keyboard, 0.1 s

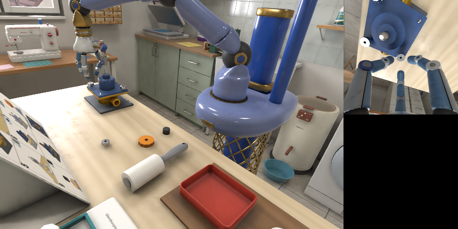R -325 285 838, 0 100 0, -81 0 -58, 35, tips 0 -26 147, 22 13 147, -22 13 146. Base. Camera 410, 3 48 88, 100 -6 0

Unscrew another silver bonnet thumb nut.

> f3
